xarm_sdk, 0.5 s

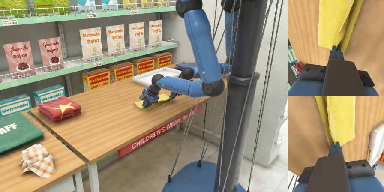R 313 -14 831, 52 -9 -85, 84 -14 53, 3. L 361 194 831, 52 -9 -85, -84 14 -53, 4. Base. Camera -518 1152 1454, 62 -67 -40, -74 -68 -1
right.set_servo_cartesian([313.1, -14.3, 831.4, 148.0, 0.1, 80.5])
right.set_gripper_position(24)
left.set_servo_cartesian([360.6, 194.2, 830.8, -148.1, 0.0, -99.6])
left.set_gripper_position(38)
base.move(0.0, 0.0, 0.0)

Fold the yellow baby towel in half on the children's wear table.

right.set_servo_cartesian([312.3, -14.3, 830.0, 147.9, 0.1, 80.5])
right.set_gripper_position(160)
left.set_servo_cartesian([359.8, 194.8, 828.9, -148.2, -0.1, -99.6])
left.set_gripper_position(164)
base.move(0.0, -0.1, 0.0)
